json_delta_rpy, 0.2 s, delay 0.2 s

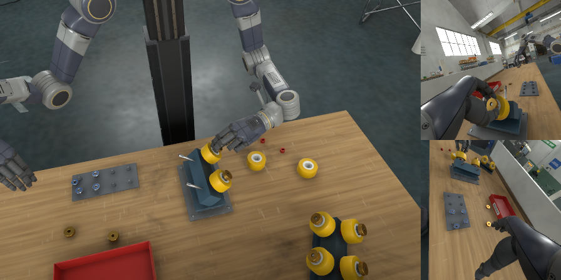R 389 -490 153, 0 0 -100, 71 70 0, 96, tips 15 -12 123, 21 106 124, 4 106 125, -13 107 122, -28 104 102. L 422 56 126, -1 -71 -70, -49 62 -62, 21, tips 16 -28 124, 24 -63 125, 6 -65 125, -10 -43 56, -22 -42 51. Base. Camera 1010 -122 870, -63 16 -76, 25 97 0

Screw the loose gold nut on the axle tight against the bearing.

{"right": {"position": {"x": 0.0, "y": -0.3, "z": -0.1}}, "left": {"position": {"x": 0.4, "y": 1.3, "z": 0.7}, "rotation": {"roll": 0.9, "pitch": -11.9, "yaw": -11.6}, "grip": 0.06}}
